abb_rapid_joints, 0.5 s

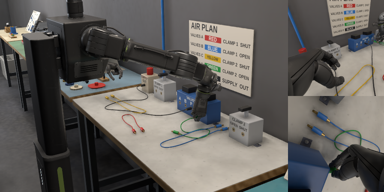R joints 70 28 -99 65 96 -70 146, 546 -126 45, 7 68 -73, -42 -65 -64, 4, tips 5 29 104, 22 41 105, 6 49 108, -9 36 47, -18 35 43. L joints 101 105 -135 107 154 -30 -56, 365 380 150, 4 -59 -81, -97 17 -17, 24, tips 13 -21 104, 20 -58 105, 6 -58 105, -8 -34 55, -18 -33 50. Torso joints 860. Base. Camera -378 -1427 688, 43 85 -32, 89 -46 -5
T_ROB_R: MoveAbsJ [70.4,27.9,-98.7,64.7,95.9,-70.2,146.1], vmax, fine, tool0;
T_ROB_R: g_MoveTo 3.8;
T_ROB_R: Set_thumb [5.2,28.7,104.5];
T_ROB_R: Set_index [21.7,41.4,105.3];
T_ROB_R: Set_middle [5.6,48.8,108.1];
T_ROB_R: Set_ring [-8.9,36.0,47.1];
T_ROB_R: Set_little [-18.4,34.9,42.9];
T_ROB_L: MoveAbsJ [100.8,104.8,-134.7,107.1,154.1,-29.7,-55.5], vmax, fine, tool0;
T_ROB_L: g_MoveTo 24.3;
T_ROB_L: Set_thumb [12.7,-20.9,104.2];
T_ROB_L: Set_index [19.7,-57.9,105.0];
T_ROB_L: Set_middle [5.7,-57.7,105.2];
T_ROB_L: Set_ring [-8.1,-34.2,55.4];
T_ROB_L: Set_little [-18.1,-33.2,49.6];
Set_torso [860.1];
Set_base [0.0,0.0,0.0];

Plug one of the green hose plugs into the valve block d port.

T_ROB_R: MoveAbsJ [70.3,38.3,-102.1,89.4,78.9,-60.4,153.7], vmax, fine, tool0;
T_ROB_R: g_MoveTo 0.0;
T_ROB_R: Set_thumb [14.1,50.6,97.0];
T_ROB_R: Set_index [16.9,31.0,100.9];
T_ROB_R: Set_middle [4.6,33.7,100.1];
T_ROB_R: Set_ring [-9.1,36.3,47.0];
T_ROB_R: Set_little [-17.9,34.5,43.2];
T_ROB_L: MoveAbsJ [100.9,104.8,-135.0,107.1,154.3,-29.6,-55.9], vmax, fine, tool0;
T_ROB_L: g_MoveTo 24.4;
T_ROB_L: Set_thumb [12.8,-20.7,104.2];
T_ROB_L: Set_middle [5.7,-58.4,105.3];
T_ROB_L: Set_ring [-8.1,-34.3,54.9];
T_ROB_L: Set_little [-18.1,-33.4,49.3];
Set_torso [861.2];
Set_base [-0.4,0.0,0.0];
